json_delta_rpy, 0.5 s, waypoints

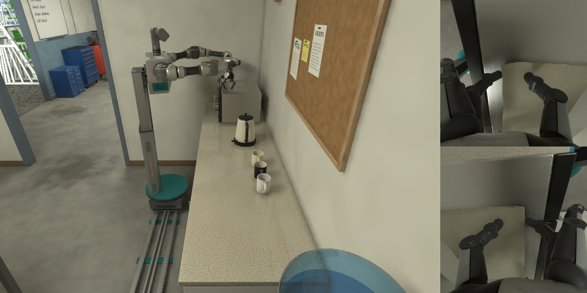R 656 33 1217, 0 0 -100, -97 23 0, 38, tips 0 -28 145, 23 94 136, 0 28 146, -23 96 135. L 715 277 1217, 0 0 -100, 97 -23 0, 38, tips 0 28 145, 23 -98 133, 0 -27 147, -23 -95 135. Base. Camera 22 -2213 1877, 21 85 -48, 97 -24 0

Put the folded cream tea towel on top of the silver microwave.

{"right": {"position": {"x": -6.5, "y": 1.8, "z": 18.9}, "rotation": {"roll": -0.2, "pitch": -0.2, "yaw": 0.0}, "grip": 0.46, "thumb": {"thumb_x": 0.0, "thumb_y": -11.1, "thumb_z": -0.1}, "index": {"index_x": 0.0, "index_y": 5.3, "index_z": -4.0}, "middle": {"middle_x": 0.0, "middle_y": 9.8, "middle_z": 0.4}, "ring": {"ring_x": 0.0, "ring_y": 5.8, "ring_z": -5.4}}, "left": {"position": {"x": -6.1, "y": 1.8, "z": 19.0}, "rotation": {"roll": -0.1, "pitch": -0.4, "yaw": 0.0}, "grip": 0.45, "thumb": {"thumb_x": 0.0, "thumb_y": 11.5, "thumb_z": -0.4}, "index": {"index_x": 0.0, "index_y": -4.9, "index_z": -4.9}, "middle": {"middle_x": 0.0, "middle_y": -9.9, "middle_z": -0.1}, "ring": {"ring_x": 0.0, "ring_y": -7.3, "ring_z": -6.4}}}
